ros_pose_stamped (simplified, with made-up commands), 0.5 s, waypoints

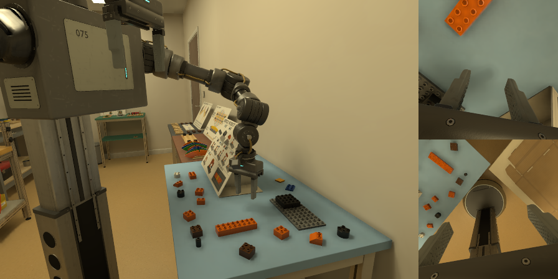R 363 -132 487, 0 0 -100, 0 -100 0, 110. L 492 200 73, 1 0 -100, -94 35 -1, 52. Camera 657 -508 439, -38 90 -23, 93 38 -3
right_pose: {position: {x: 0.3633, y: -0.1323, z: 0.4866}, orientation: {x: -1.000, y: 0.000, z: 0.001, w: 0.000}}
right_gripper: {position: 0.1100}
left_pose: {position: {x: 0.4922, y: 0.2004, z: 0.0735}, orientation: {x: -0.571, y: 0.821, z: -0.002, w: 0.004}}
left_gripper: {position: 0.0516}

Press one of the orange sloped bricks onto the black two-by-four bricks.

right_pose: {position: {x: 0.3631, y: -0.1317, z: 0.4866}, orientation: {x: -1.000, y: 0.000, z: 0.000, w: 0.000}}
left_pose: {position: {x: 0.3629, y: 0.2012, z: 0.0779}, orientation: {x: -0.789, y: 0.615, z: 0.001, w: 0.001}}
